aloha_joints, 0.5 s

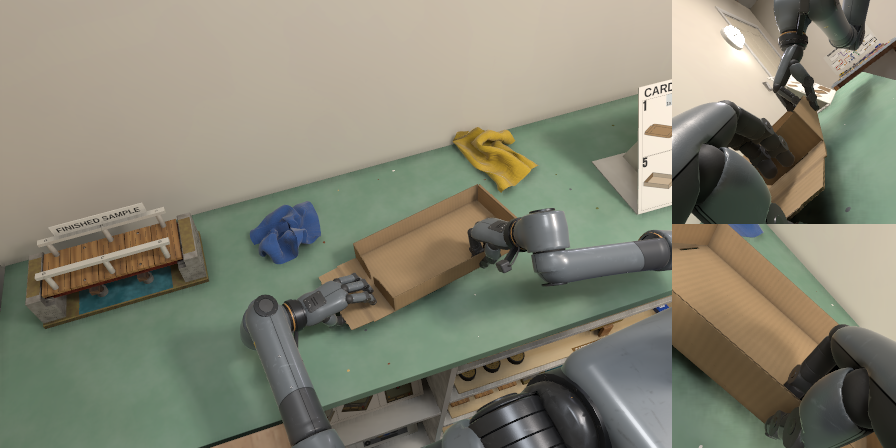R joints 36 41 -58 130 19 -90 67, 473 -20 67, 0 0 -100, 98 20 0, 0, tips 17 39 123, 24 52 125, 6 51 123, -13 48 121. L joints 8 45 4 90 120 -87 -79, 490 262 39, 7 -64 -77, -8 76 -64, 51, tips 17 -13 123, 27 -80 125, 6 -80 124, -16 -80 121. Torso joints 656. Camera -50 464 1027, 60 -19 -77, -38 -92 -7
[0.131, 0.780, 0.074, 1.573, 2.101, -1.521, -1.374, 0.53, 0.017, -0.013, 0.123, 0.027, -0.080, 0.125, 0.006, -0.080, 0.124, -0.016, -0.080, 0.121, 0.634, 0.711, -1.020, 2.271, 0.335, -1.563, 1.166, 0.00, 0.017, 0.039, 0.123, 0.024, 0.052, 0.125, 0.006, 0.051, 0.123, -0.013, 0.048, 0.121, 0.656]

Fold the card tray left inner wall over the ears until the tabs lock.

[0.131, 0.779, 0.074, 1.575, 2.100, -1.520, -1.374, 0.52, 0.017, -0.014, 0.123, 0.027, -0.080, 0.125, 0.006, -0.081, 0.124, -0.016, -0.080, 0.121, 0.623, 0.711, -1.031, 2.261, 0.318, -1.545, 1.167, 0.00, 0.024, 0.075, 0.103, 0.022, 0.026, 0.112, 0.006, 0.046, 0.121, -0.012, 0.041, 0.116, 0.656]
